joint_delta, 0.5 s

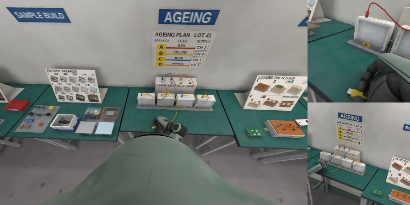R joints 34 -11 118 44 -92 -29, 421 -18 777, -9 45 -89, 98 21 0, 2, tips 23 39 128, 25 69 130, 8 52 82, -13 48 73. Torso joints 605. Base. Camera 102 -1 1575, 58 -1 -81, -2 -100 0

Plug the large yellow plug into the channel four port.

R501503527502477520498t500503499i500496498m500501494r500502495
